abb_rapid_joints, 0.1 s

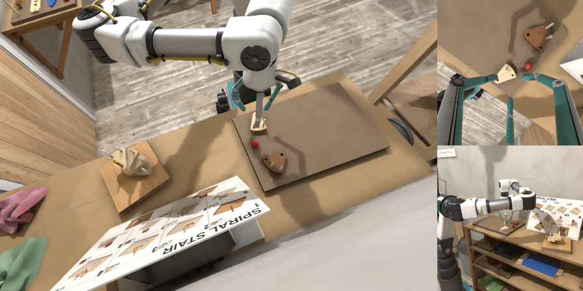R joints 101 41 -85 104 -85 98 -45, 495 -104 106, 0 -1 -100, 31 -95 1, 66, tips 0 -39 199, 34 19 200, -34 20 200. Torso joints 259. Base. Camera 828 -222 621, -44 -2 -90, 16 98 -10
MoveAbsJ [101.2,40.9,-84.8,104.3,-85.1,97.5,-44.5], vmax, fine, tool0;
g_MoveTo 65.6;
Set_thumb [0.0,-39.5,199.5];
Set_index [33.7,19.5,199.8];
Set_middle [-34.0,19.6,199.6];
Set_torso [259.2];
Set_base [0.0,0.0,0.0];

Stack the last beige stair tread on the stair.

MoveAbsJ [100.9,39.4,-84.8,104.4,-85.5,96.8,-43.8], vmax, fine, tool0;
g_MoveTo 66.0;
Set_thumb [0.0,-39.7,199.5];
Set_index [34.1,19.6,199.8];
Set_middle [-34.6,20.0,199.7];
